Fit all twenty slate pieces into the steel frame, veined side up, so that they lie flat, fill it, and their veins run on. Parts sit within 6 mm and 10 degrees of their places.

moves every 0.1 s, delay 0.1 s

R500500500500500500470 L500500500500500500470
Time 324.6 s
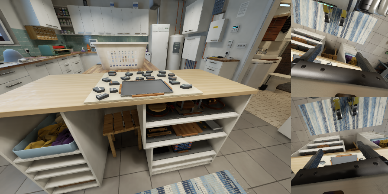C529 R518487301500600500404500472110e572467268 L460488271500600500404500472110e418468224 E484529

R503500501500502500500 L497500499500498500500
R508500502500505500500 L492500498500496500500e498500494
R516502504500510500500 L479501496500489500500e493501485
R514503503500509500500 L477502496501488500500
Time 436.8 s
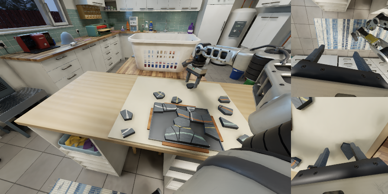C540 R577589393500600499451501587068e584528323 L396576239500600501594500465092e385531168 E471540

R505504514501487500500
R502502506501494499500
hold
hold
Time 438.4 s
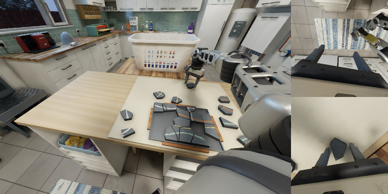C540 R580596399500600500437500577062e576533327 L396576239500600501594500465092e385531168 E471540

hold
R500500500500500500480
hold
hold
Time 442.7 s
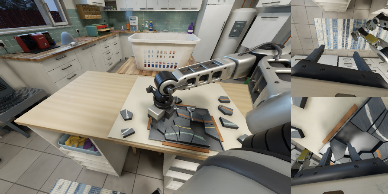C540 R515594314500600501568500573049e586525322 L396575239500600501594500465092e385531168 E471540

R500500500500500500507
hold
R500500500
hold
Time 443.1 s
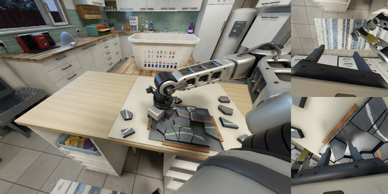C540 R515594314500600500568500573056e586525322 L396575239500600501594500465092e385531168 E471540

hold
R500492500
R500484500500500500519
R502482501
R507486502500502500500
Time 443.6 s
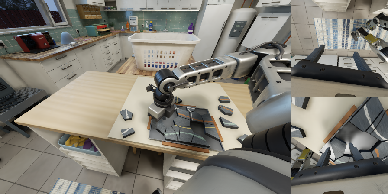C540 R516590314500600500568500573075e587524321 L396575239500600501594500465092e385531168 E471540

R522491509500507500500
R538495516500511500500
R553498523500515500500
R561499527500518500500
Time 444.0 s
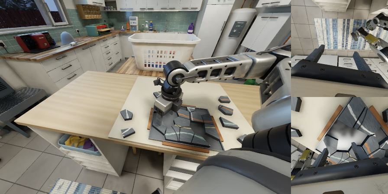C540 R527587319500600500576500565075e602527309 L396575239500600501594500465092e385531168 E471540

R565500528500520499500
R566500528500520499500
R566501529500520499500e521515459
R566500529500520499500e515514466
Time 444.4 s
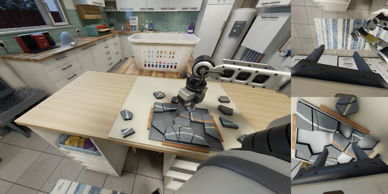C540 R554586332500600500592500540075e615534289 L396575239500600501594500465092e385531168 E471540

R565500529500519499500e509511476
R566500529500519499500e505507484
R566501529500520499500e503505490
R566502529500520500500
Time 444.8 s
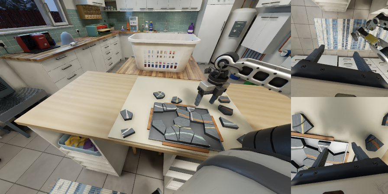C540 R579587342500600500599500516075e618538282 L396576239500600501594500465092e385531168 E471540

R565504529501519499500
R561505528501518499500
R552505525501516499500
R540504520500512499500
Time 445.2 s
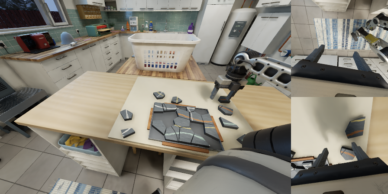C540 R606588354499600500599501488075e618537283 L396576239500600501594500465092e385531168 E471540

R524503513500507499500
R512502507501504499500
R504501504
hold
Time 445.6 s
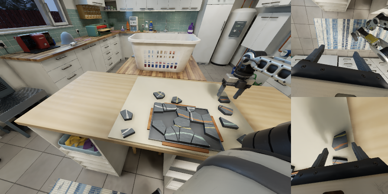C540 R618590359499600500597501475075e616535287 L396576239500600501594500465092e385531168 E471540

hold
hold
hold
R499504500
